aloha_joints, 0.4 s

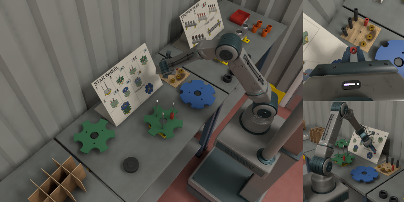R joints -22 35 -4 101 -50 44 111, 628 61 141, 35 -48 -80, -81 -58 0, 19. Torso joints 557. Base. Camera -12 969 1308, 38 -47 -80, -76 -65 1
[-0.378, 0.613, -0.063, 1.765, -0.881, 0.772, 1.934, 0.17, 0.557, 0.000, 0.000, 0.000]

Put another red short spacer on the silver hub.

[-0.557, 0.601, -0.030, 1.586, -0.656, 1.194, 2.112, 0.00, 0.557, 0.000, 0.000, 0.000]
